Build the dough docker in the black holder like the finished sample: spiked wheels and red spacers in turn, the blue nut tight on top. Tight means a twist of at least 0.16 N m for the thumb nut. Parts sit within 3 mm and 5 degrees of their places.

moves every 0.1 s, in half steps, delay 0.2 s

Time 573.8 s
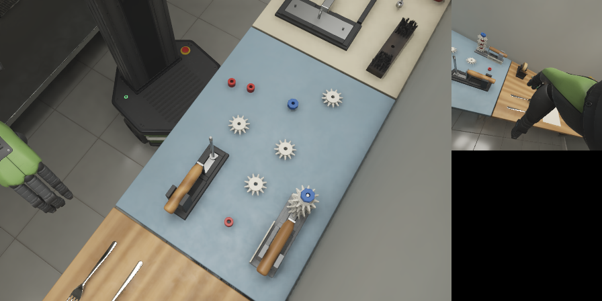C568 R421648303499600499570500429096t515488623i521606624m504606625r487607622e378551365

hold
Rm500498500
Ri498500500m500481499r500489501
Ri496500500m500456485r500458494
Ri495500500m502445462r502436467
Rm502458456r503449447
Ri498500500m502482468r502477457
Rr501496478
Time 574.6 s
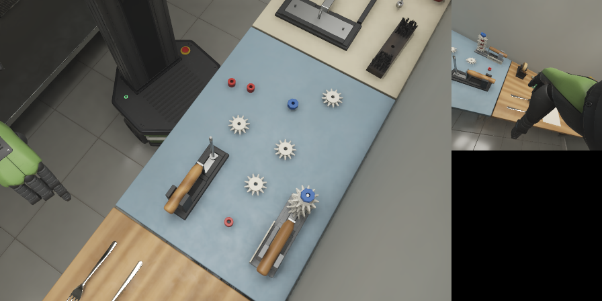C568 R421648303499600499570500429073t515488623i516605624m505548591r489543591e378551365

Rm500499494r500499493
Rt500501500i500499500m500500496r500500495
R495502507498500496500t500509501i500491501
R490506517493502491500t500513501i500488501
R489510527491502487500t500515501i500485501
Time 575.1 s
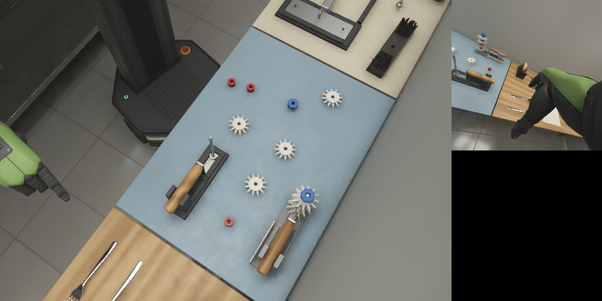C568 R420648303499600498570499429067t515490624i516602625m506544575r490540567e376552366

R494512535488502483500t500513500i500486500
R502514540488504481500t500506501i500493501m500500499r500500499
R513514545486504481500t501521499i501480499m500500497r500500497
R525514550484504480500t500506500i500495500m500499500r500500499
R536514553484506478500t501518498i501483498m500500498r500500499
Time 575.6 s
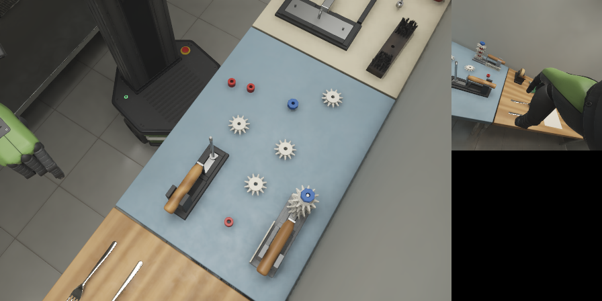C568 R420652312514598487566481428038t515510625i516582626m506544574r490540565e357563374

R542514554482508480500t499493500i499508500m500500501r500500502
R552514553482510482500i499508500m500500501
R560514552484510484500
R568516549486512485500t500496500
R577520546489514489500
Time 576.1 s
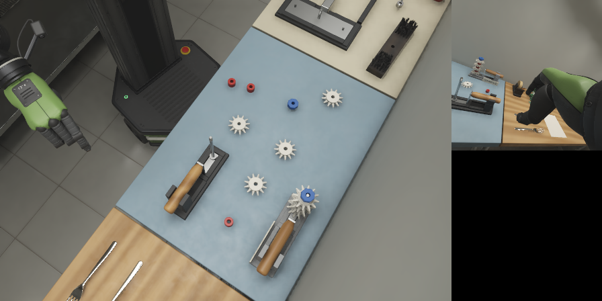C568 R433655326529591469555458428036t515512625i515582625m506543574r490540566e346597392

R585524543493514493500
R593528544500512496500
R603530543506510499500
R611530545510506503500
R615528542515500506500
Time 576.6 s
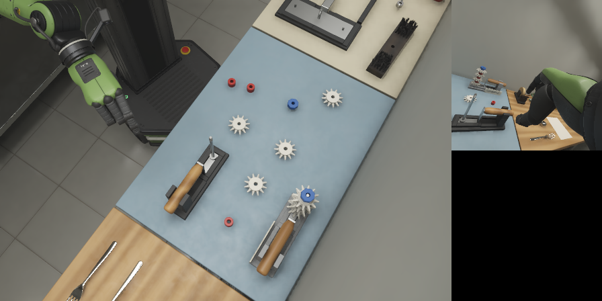C568 R457662337530588462543452423037t515511624i515582625m506543574r490540566e370640414

R615528540519496508500
R617528540523492510500
R615526540523488512500
R613522540523484512500
R605518539521482510500
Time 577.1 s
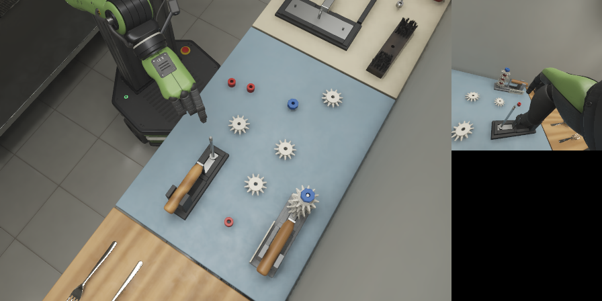C568 R489669348524595481550471419037t515511624i515582625m506543574r490540566e411651424

R594512536521482510500
R584510533519484512500
R574506532517484510500
R564502531515486510500
R552498531513486509500
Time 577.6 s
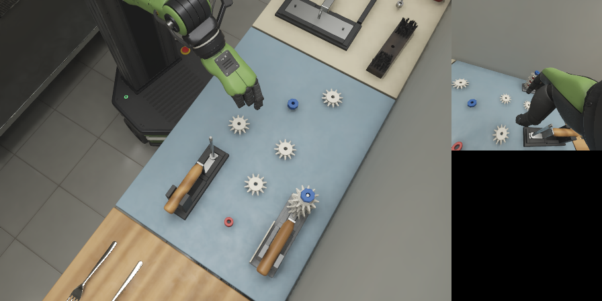C568 R513673357515599502565492424037t515511624i515582625m506543574r490540566e437646422

R535498523509490505500
hold
hold
R500498500500500500500
hold
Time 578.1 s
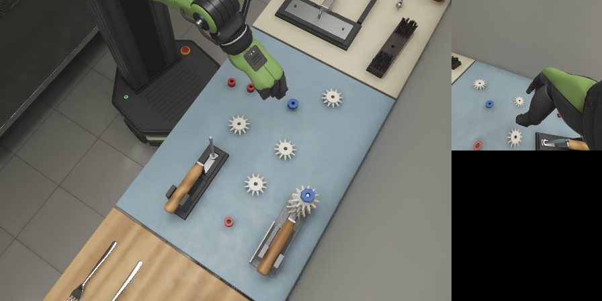C568 R521673362510599510570500429037t515511624i515582625m506543574r490540566e444642421

hold
hold
B500500499
B500500491
B500500478
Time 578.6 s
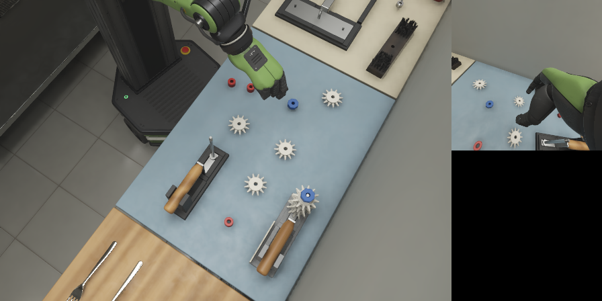C568 R521673362510599510570500429037t515511624i515582625m506543574r490540566e444642421

R498500500 B500500464
R496500498 B500500451
B500500441
B500500433
B500500429
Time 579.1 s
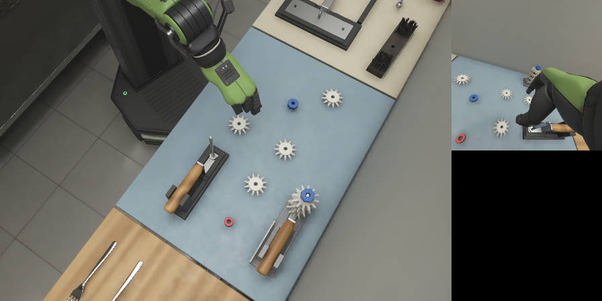C568 R498673347511599508557500418037t515511624i515582625m506543574r490540566e434642419

R500500500 B500500427
B500500430
B500500434
B500500442
B500500451
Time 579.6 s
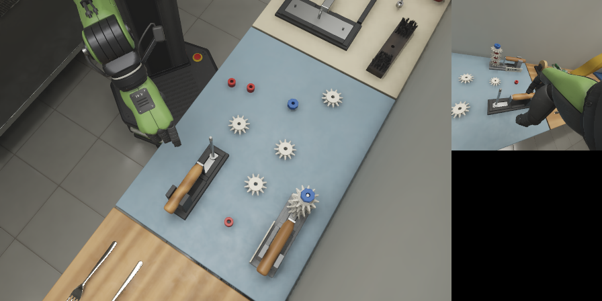C568 R462673334513599505536500407037t515511624i515582625m506543574r490540566e416642419

B500500464
R502500502 B500500478
B501500491
R504500500 B510500499
B526500502
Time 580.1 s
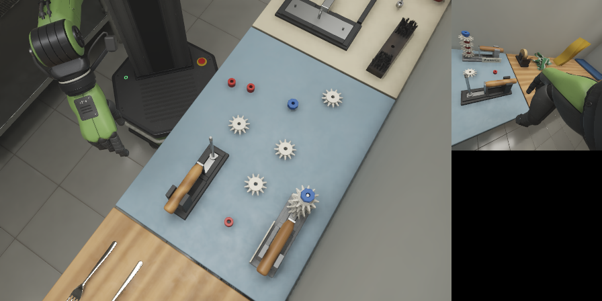C568 R444673331514599503524500403037t515511624i515582625m506543574r490540566e409642421

B540500502
B549500501
B551500501
B548500501
B536500500
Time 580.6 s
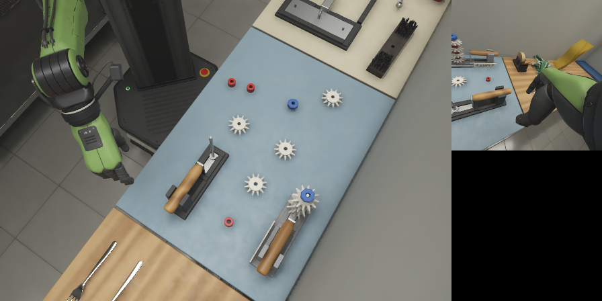C568 R450673309513599504525500403037t515511624i515582625m506543574r490540566e414642400

B520500500
B506500502
B499500509
B499500520
B500500531
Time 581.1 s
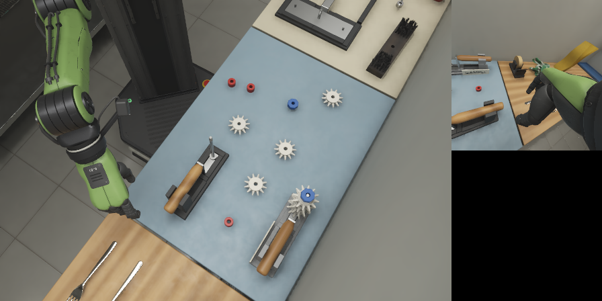C568 R454673300513599504526500403037t515511624i515582625m506543574r490540566e417642390

R506504495 B500500540
B500500549
B500500557
B500500564
R500498502500500500500 B500500570
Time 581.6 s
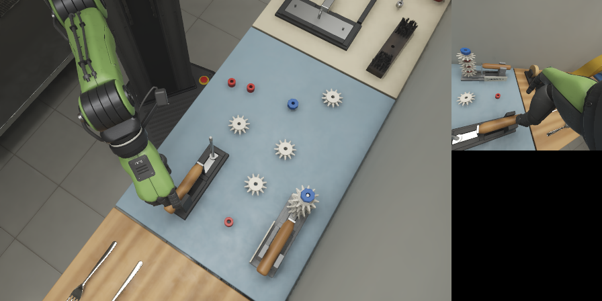C568 R479673306513599506541500409037t515511624i515582625m506543574r490540566e428642388

B500500574
B500500577
R502500500 B500500579
B500500580
B500500579
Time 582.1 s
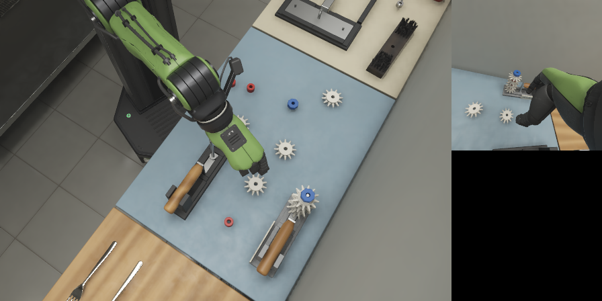C568 R519673325511599509565500424037t515511624i515582625m506543574r490540566e447642390

B500500576
B500500572
B500500566
B500500560
B500500554
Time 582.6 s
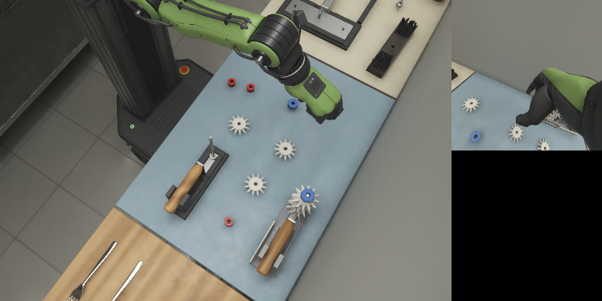C568 R552673354507599512584500445037t515511624i515582625m506543574r490540566e465642396

B500500545
R498500500 B500500535
B500500526
R498500498 B500500516
hold
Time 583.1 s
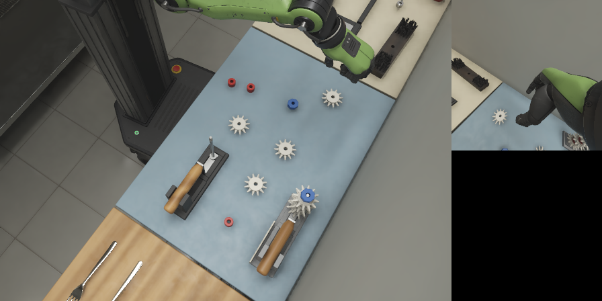C568 R567673375505599513592500460037t515511624i515582625m506543574r490540566e474642402

hold
R500504500 B500500500
R502526502498498500500
R505552506498496500500
R505576506496496502500
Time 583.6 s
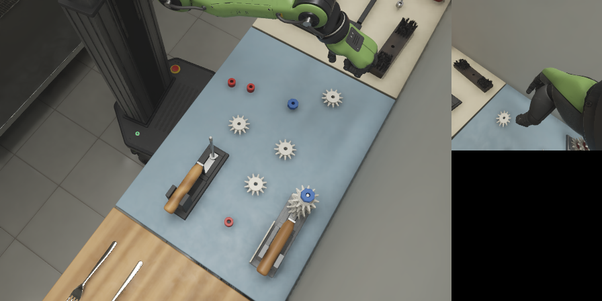C568 R567675376505599512592500461037t515511624i515582625m506543574r490540566e474642402

R503592506496494502500
R505596506494494501500
R507594505494494501500
R506576503496496500500
R504556504498498500500
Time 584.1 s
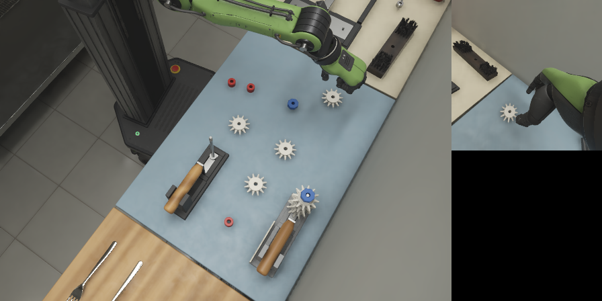C568 R569701378502600508594501466037t515511624i515582625m506543574r490540566e475642402

R500530502498498500500
hold
hold
hold
R503518510500498500500
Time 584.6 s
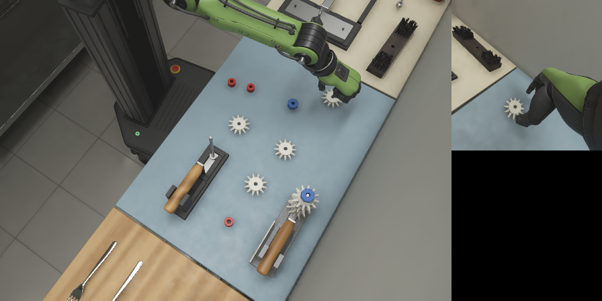C568 R569707378502600507594500467037t515511624i515582625m506543574r490540566e477640401

R506538517
R503544514
R503536506t500505500i500496500
R500524502t500513500i500488500
R500510500i500488500
